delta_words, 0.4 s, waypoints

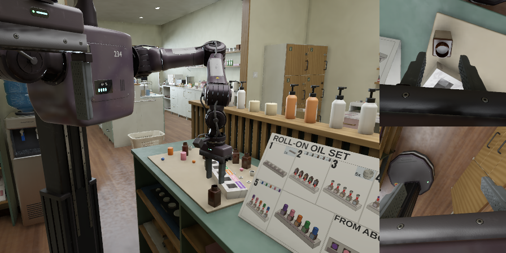R -166 52 266, 0 100 0, -43 0 -90, 110. L 84 364 782, 0 100 0, -65 0 76, 48. Base. Camera 478, 0 23 97, 100 1 0

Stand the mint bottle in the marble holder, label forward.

R right 0 tipaway 0 L left 1 down 61 near 3 ccw 2 B500500500
